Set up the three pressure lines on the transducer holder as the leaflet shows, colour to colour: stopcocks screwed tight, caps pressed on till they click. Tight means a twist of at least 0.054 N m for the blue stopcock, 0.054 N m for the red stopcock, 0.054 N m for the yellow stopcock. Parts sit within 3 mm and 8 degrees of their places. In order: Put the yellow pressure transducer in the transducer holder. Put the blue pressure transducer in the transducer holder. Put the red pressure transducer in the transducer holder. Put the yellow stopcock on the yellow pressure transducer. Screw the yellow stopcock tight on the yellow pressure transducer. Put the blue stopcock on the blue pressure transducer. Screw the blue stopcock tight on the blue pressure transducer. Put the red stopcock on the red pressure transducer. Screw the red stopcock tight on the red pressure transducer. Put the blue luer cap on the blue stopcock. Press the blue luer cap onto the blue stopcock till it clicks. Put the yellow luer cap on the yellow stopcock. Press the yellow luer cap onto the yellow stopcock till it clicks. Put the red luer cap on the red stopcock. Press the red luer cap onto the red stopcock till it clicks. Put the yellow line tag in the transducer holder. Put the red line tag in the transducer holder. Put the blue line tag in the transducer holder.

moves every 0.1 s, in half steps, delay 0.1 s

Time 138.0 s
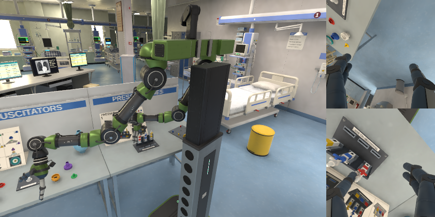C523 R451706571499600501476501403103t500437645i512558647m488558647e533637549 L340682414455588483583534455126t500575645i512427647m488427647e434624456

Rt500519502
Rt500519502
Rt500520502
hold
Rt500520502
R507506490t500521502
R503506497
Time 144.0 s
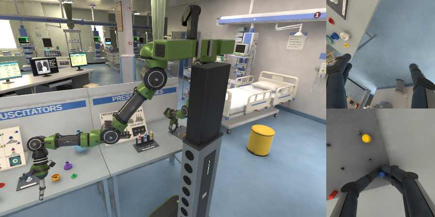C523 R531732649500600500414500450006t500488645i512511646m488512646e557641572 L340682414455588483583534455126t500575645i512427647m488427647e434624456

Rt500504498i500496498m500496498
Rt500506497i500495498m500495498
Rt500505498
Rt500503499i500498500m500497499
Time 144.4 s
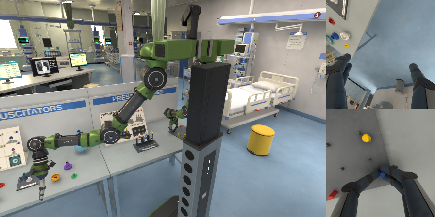C523 R531732649500600500414500450001t500490644i512508645m488510646e557641572 L340682414455588483583534455126t500575645i512427647m488427647e434624456

Rt500501500i500500501
hold
Rt500502500
Rm500496499
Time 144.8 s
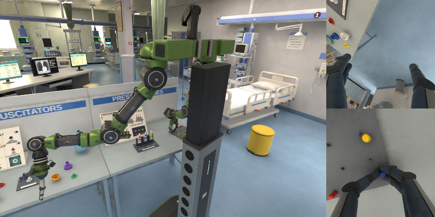C523 R531732649500600500414500450001t500490644i512508646m488510646e557641572 L340682414455588483583534455126t500575645i512427647m488427647e434624456

R502498501i500499499
R503484499t500503499
R501464498i500499500
R489428489498496499500t500502499
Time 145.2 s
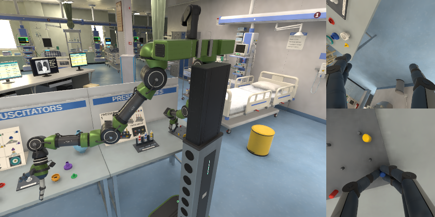C523 R531731649500600500414500449001t500490645i512508646m488510646e557641572 L340682414455588483583534455126t500575645i512427647m488427647e434624456

R473396476498492499500
R450378455497486501500m500497499
R428374435497478501500
R407386417497472503500
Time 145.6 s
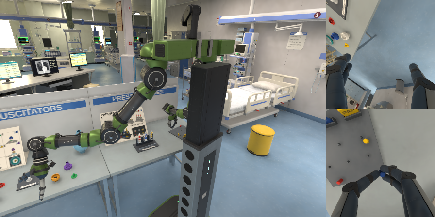C523 R527717645500600500416500446001t500490644i512508646m488510646e559642567 L340682414455588483583534455126t500575645i512427647m488427647e434624456

R394402403495466502500
R383416396494460504500
R377428391494458504500
R373438389494456504500
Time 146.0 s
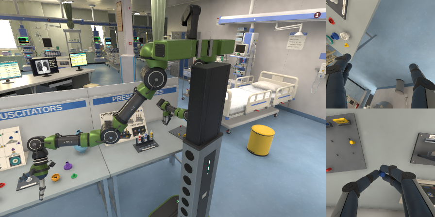C523 R510701631499600498427498432001t500490644i512508646m488510646e560643560 L340682414455588483583534455126t500575645i512427647m488427647e434624456

R372450387494456504500
R369462388494458504500
R369470390493460506500
R371480391496466505500
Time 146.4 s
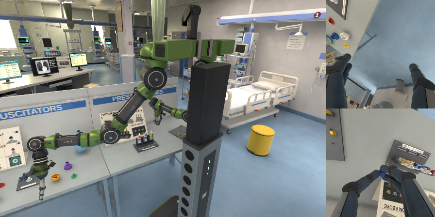C523 R490694614498600495444495417001t500490644i512508646m488510646e556643557 L340682414455588483583534455126t500575645i512427647m488427647e434624456

R375490395496472505500
R392502406497480503500
R412514421497488503500
R443522445
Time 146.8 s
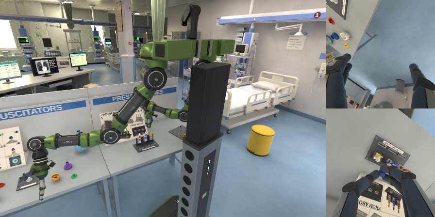C523 R472693599498600493457493410001t500490644i512508646m488510646e548641557 L340682414455588483583534455126t500575645i512427647m488427647e434624456

R468524467
R487520484
R497514492
R502508496
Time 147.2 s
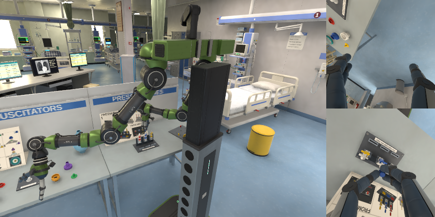C523 R466696593497600493458492410001t500490644i512508646m488510646e543640556 L340682414455588483583534455126t500575645i512427647m488427647e434624456

hold
hold
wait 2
R503502499498500504500
R503506497493500506500t500502500m500496499
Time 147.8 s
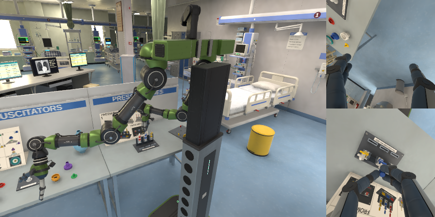C523 R465697593497600492458492410001t500490644i512508646m488510646e543640556 L340682414455588483583534455126t500575645i512427647m488427647e434624456

R504510495492500508500
R503512497
R503512499i500501500
R502514501t500501500m500497499
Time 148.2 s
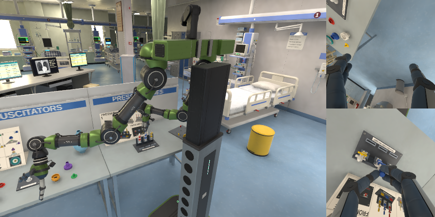C523 R466698592494599489458488410001t500490645i512508646m488510646e544641556 L340682414455588483583534455126t500575645i512427647m488427647e434624456

R503512499m500498499
R503512499
R503508499t500501500m500499500
hold
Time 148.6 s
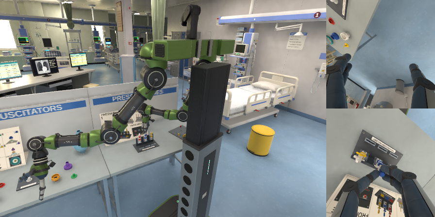C523 R465700592494599489458487410002t500489645i512508646m488510646e545641556 L340682414455588483583534455126t500575645i512427647m488427647e434624456

hold
Rt500500499
hold
Rm500499500
Rt500501500
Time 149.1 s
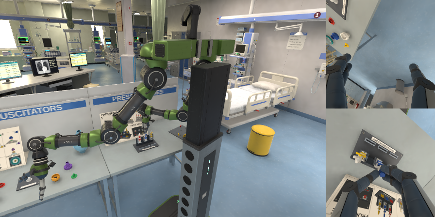C523 R465701592493599489459487410003t500489645i512508646m488510647e545641556 L340682414455588483583534455126t500575645i512427647m488427647e434624456

hold
Rt500501500m500500499
Rt500498500i500502500m500502500
Rt500497500i500503500m500503500
Rt500495500i500505500m500504500
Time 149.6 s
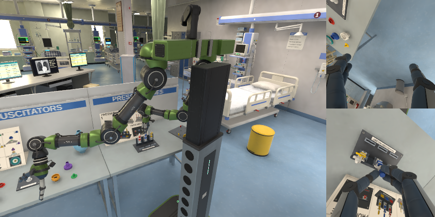C523 R466701592494599489459487410004t500488645i512509646m488511646e545641556 L340682414455588483583534455126t500575645i512427647m488427647e434624456

Rt500492500i500510500m500509500
Rt500488500i500514500m500513500
hold
Ri500507501
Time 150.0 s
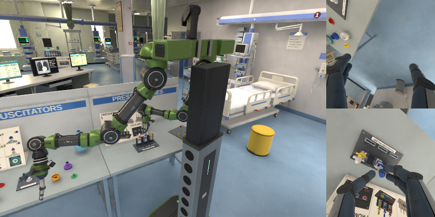C523 R465701592494599489459487410025t500478645i512520646m488521647e545641556 L340682414455588483583534455126t500575645i512427647m488427647e434624456

hold
R502498501
R502496501
R501488498506500496500t500501500i500499500m500499500
R500476496517500490500
R496468490523500486500i500498500
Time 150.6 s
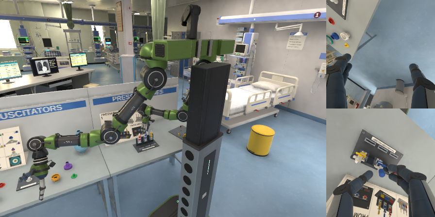C523 R465701592494599489458488410033t500474645i512525647m488525647e544641556 L340682414455588483583534455126t500575645i512427647m488427647e434624456

R493466480t500504499i500496499m500496499
R491474475t500505500i500495500m500495500
R490484472
R493494475t500502500i500498500m500498500
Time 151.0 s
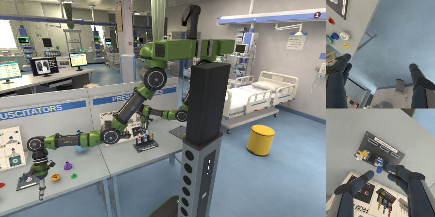C523 R464696590500600499458499409026t500478645i512521646m488522646e542640555 L340682414455588483583534455126t500575645i512427647m488427647e434624456

R494498482t500501500m500498500
Rm500499500
hold
hold
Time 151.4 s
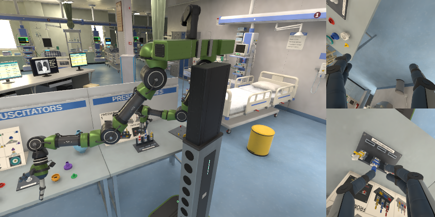C523 R463696587500600500458500409022t500480645i512519646m488519646e541640554 L340682414455588483583534455126t500575645i512427647m488427647e434624456

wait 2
R503500499
hold
R502504501
R502508501
R502512501
